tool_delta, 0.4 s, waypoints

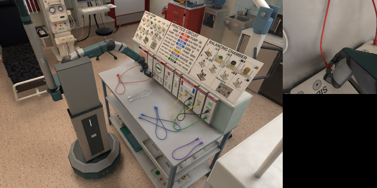R 113 1065 1551, 79 58 -20, -34 69 63, 2, tips 18 34 107, 19 56 107, 7 45 62. Base. Camera 1978, 0 64 77, 100 0 0

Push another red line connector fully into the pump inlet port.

R490500505500500500499t500508496i501493497m500500500 B500500500
